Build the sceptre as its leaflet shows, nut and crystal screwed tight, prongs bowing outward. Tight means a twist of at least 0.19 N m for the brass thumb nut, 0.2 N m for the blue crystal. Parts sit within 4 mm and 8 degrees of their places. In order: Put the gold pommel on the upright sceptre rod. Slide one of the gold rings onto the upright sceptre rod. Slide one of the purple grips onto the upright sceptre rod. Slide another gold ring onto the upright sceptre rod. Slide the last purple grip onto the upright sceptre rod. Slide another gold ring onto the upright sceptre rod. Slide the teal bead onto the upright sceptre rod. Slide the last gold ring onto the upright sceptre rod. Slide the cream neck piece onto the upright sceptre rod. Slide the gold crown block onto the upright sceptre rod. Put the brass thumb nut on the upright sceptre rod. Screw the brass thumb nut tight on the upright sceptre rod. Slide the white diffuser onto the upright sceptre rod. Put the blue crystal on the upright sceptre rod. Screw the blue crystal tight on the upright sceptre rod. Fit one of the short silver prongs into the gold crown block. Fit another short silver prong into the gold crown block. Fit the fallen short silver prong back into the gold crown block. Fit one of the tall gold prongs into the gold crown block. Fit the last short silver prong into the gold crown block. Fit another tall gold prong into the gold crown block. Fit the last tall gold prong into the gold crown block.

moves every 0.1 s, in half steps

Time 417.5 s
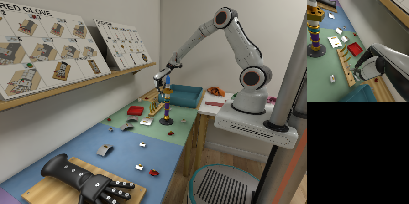C522 R518588527503600497402503480000t521555676i523578678m509565589r485561579l469560572e602468476

R494468465502564493500
R493468468501560494500
R493472470502552496500
R494476475502546496500
R495476476502540496500
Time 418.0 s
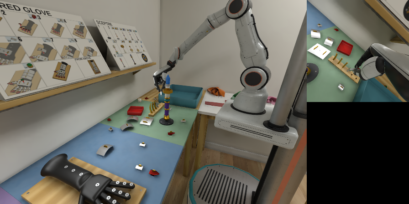C522 R517581519506600494405507531000t521555676i523578678m509565589r485561579l469560572e608458460

R494478479500536497500
R496480481500534497500
R497480482500534497500
R496480481502532499500
R496480481500532497500
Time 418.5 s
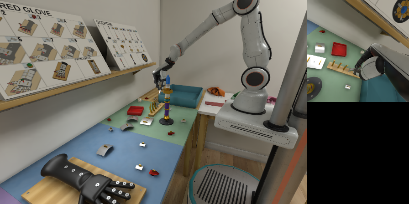C522 R515576513505600492420509560000t521555676i523578678m509565589r485561579l469560572e612455452

R497480480500532497500
R496478478502534499500
R495478476502536499500
R493476473502540496500
R491470467502548496500
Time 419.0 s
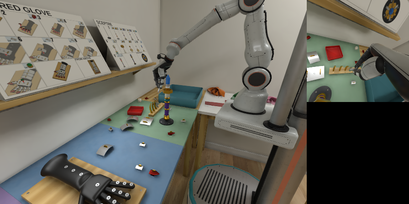C522 R513570507502600490447509584000t521555676i523578678m509565589r485561579l469560572e614454446

R490464463503554498500
R488462457505562496500
R486460451505566496500
R483458448504568495500
R485458449502566493500
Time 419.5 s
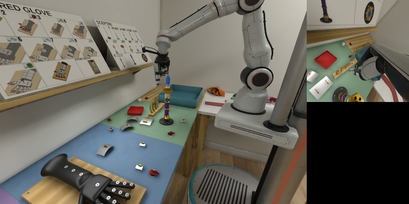C522 R509559494497600494504506600000t521555676i523578678m509565589r485561579l469560572e609455442

R486462448502566493500
R486462448501568494500
R488466447500568493500
R492470446498568494500
R497476445498568494500
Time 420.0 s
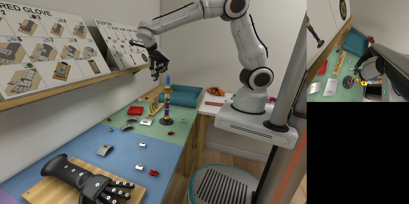C522 R506549480497600498563504577000t521555676i523578678m509565589r485561579l469560572e592462440

R501482447498568494500
R505490449496568495500
R509494448496568495500
R516498448496568495500
R522504449496566495500
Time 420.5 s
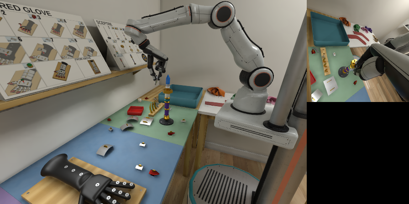C522 R508547467499600499597501524000t521555676i523578678m509565589r485561579l469560572e580470441

R531508452496568495500
R538512457498568494500
R545514464498564494500
R545516474497554492500
R539514489496538495500
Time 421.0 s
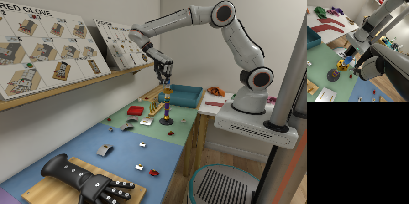C522 R518551458504600500595496468000t521555676i523578678m509565589r485561579l469560572e581469444

R528512501495524496500
R515506504496512498500
R506502501
hold
hold
hold
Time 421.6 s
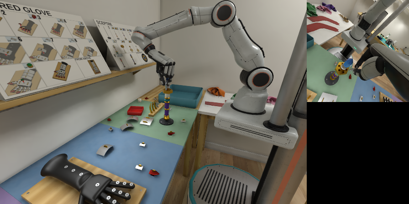C522 R520552458505600498592495461000t521555676i523578678m509565589r485561579l469560572e583468446

hold
R506498501
R507498502
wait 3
R502498503
R503500508
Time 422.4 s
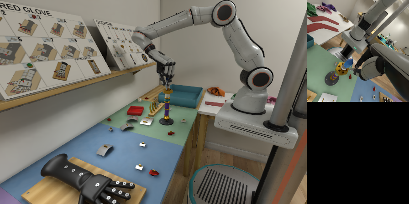C522 R521552458505600498592495461000t521555676i523578678m509565589r485561579l469560572e583468446

R506500511
R507500512
R507500510
R506502508
R505504506
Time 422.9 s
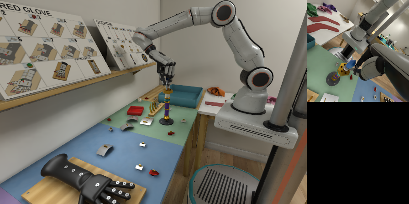C522 R521553461505600498592495461000t521555676i523578678m509565589r485561579l469560572e583468447

R504508505
R503510500
R503508500
R504508499
R503508500
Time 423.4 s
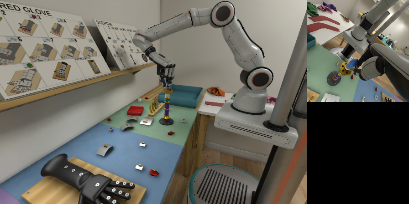C522 R521555461505600498592495461000t521555676i523578678m509565589r485561579l469560572e583468447

R503508500
R503508500
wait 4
Rt505524491
hold
hold
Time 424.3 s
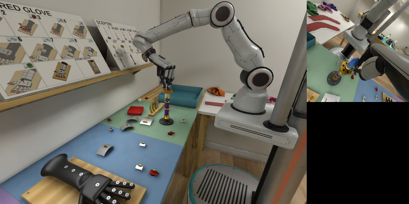C522 R521557461505600498592495461000t521555676i523578678m509565589r485562579l469560572e582469447

hold
Rt503513495i502487495
Rt500501500i500499500
Rt500499500i500501500
Rt500499500i500501500
Rt501499500i500502500
Rt501498500i500502500
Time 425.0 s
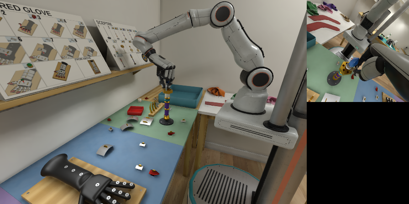C522 R521557461505600498592495461000t521552676i523580678m509565589r485562579l469560572e582469447

Rt500494500i499507500m500500503r500499502l500499502
Rt500494500m500498509r501497509l501497507
Rt500496500i499505500m500499506r500498506l500498505
Rt500499500m499498509r501496506l501496505
R499484496500496500500m499501505r500497505l501498504
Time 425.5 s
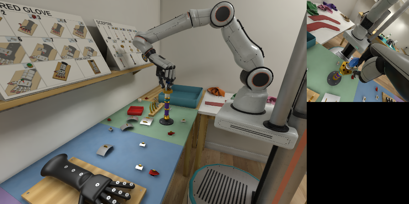C522 R521557461505600498592495462006t521547676i522587678m509562599r486557587l469555579e582469447

R492460489500488503500i500499500m499501505l501498504
R482448486500472503500m500500503
R473456490502452503500m500500503r500500503l501500502
R466472498502436503500r500501502l501501502
R469482508501432504500m500499502r500501502
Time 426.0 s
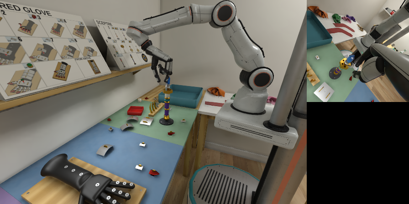C522 R514547459502600499600498501006t521547676i522586678m509563604r486556593l470555583e581469442

R473488517500432503500r500501502l500501502
R478492524500432503500m500499501
R482496526500432503500
R484500529498434504500
R488506534498434504500
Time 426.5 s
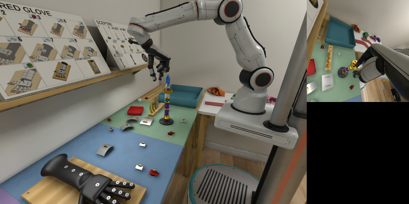C522 R508546466501600497580501561006t521547676i522586678m509562605r486557594l470556585e585466438

R492510536498432504500
R496514535497432502500
R497518537497432502500
R500522540495432504500
R501526539496432505500
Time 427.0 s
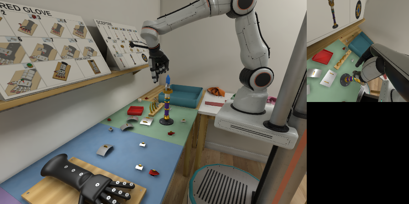C522 R506552476503600493528506596006t521547676i522586678m509562605r486557594l470556585e598459438

R503528538496432505500
R505530536497434502500
R505530536498434501500
R507532537498432501500
R509534536500432503500
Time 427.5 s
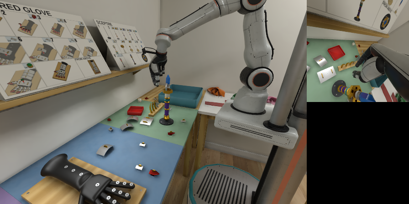C522 R507560486508599493465510593006t521547676i522586678m509562605r486557594l470556585e610454440

R508534534500432503500
R507534532500436503500
R507532530500442503500
R509530526500446503500
R510526523502452503500
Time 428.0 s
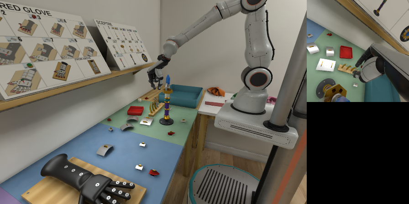C522 R508569494512599499420510559006t521547676i522586678m509562605r486557594l470556585e614454443

R508524521502458503500
R509522518501464504500
R506518518501466504500
R508518517501468504500
R506518515500468503500
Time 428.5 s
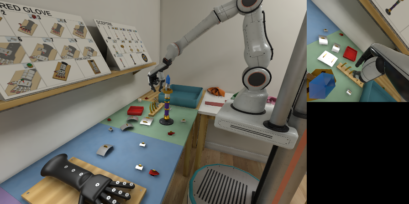C522 R509575499509599505404508528006t521547676i522586678m509562605r486557594l470556585e613454447

R506518515500468503500
R505516514501468504500
R505518514501466504500
R506518515501464504500
R505520516499460506500
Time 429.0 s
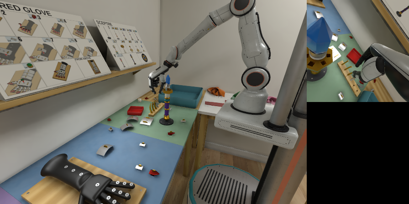C522 R510580503504599509400505494006t521547676i522586678m509562605r486557594l470556585e609456453

R505522516498456507500
R503522520498450507500
R502524523498442507500
R499526526496436508500
R495524526492434506500
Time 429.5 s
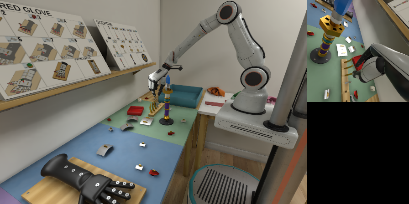C522 R508586508493599508417499444006t521547676i522586678m509562605r486557594l470556585e601463466

R492520526491436504500
R489520526491440502500
R490522520492450499500
R494528515493466498500
R497526510496480498500
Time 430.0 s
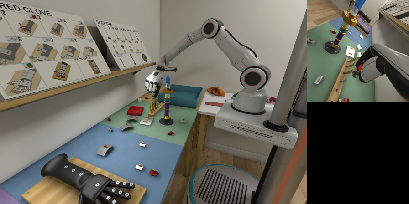C522 R505592513490599498451493413006t521547676i522586678m509562605r486557594l470556585e588480481

R500514503
hold
R502498499500500500500
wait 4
R502498499
hold
hold
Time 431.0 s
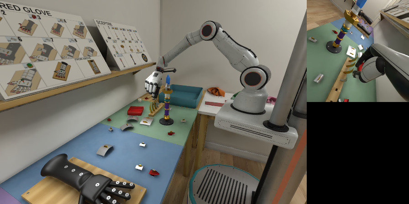C522 R505594513490600497453493412006t521547676i522586678m509562605r486557594l470556585e586482483

R502510499
R502524499
R500530497
R500528497502500499500
R502524499
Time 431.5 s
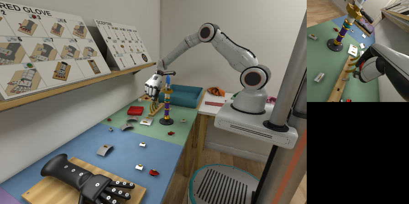C522 R505600513491600498453494412006t521547676i522586678m509562605r486557594l470556585e584485484

R503520500
R502510499
hold
hold
hold
R503498500t500504500i500494500
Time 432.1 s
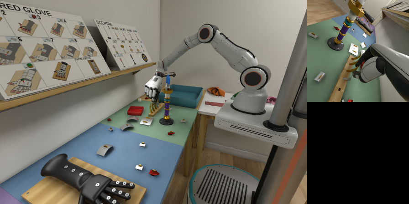C522 R505603513491600498453494412006t521547676i522586678m509562605r486557594l470556585e584486485

hold
Rt500504500i501494500
Rt500504500i501494500
Rt500504500i501494500
Rt500504500
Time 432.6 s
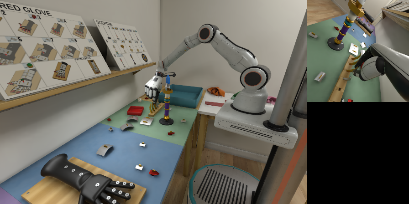C522 R505602513491600498453494412000t521552677i523578679m509562605r486557594l470556585e584486485

Rt501508497i502490496m500500499r500500498l500500498
Rt502517494i503482493m500500495r500500496l501500496
Rt503525490i505475488r500500496
R502498499i504476490m500500495r500500496l501501496
Rt501524491i500475489m500500496r500500496l501501496
